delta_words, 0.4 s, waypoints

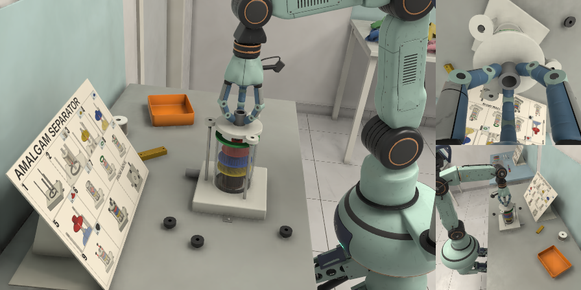R 85 454 918, 0 100 0, -11 0 -99, 23, tips 0 -19 146, 18 10 146, -16 9 146. Base. Camera 685, 4 51 86, 100 -7 0

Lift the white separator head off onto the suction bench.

R right 2 up 55 away 36 tipaway 0 close 15t500520490i475485484m525487484 B500500500
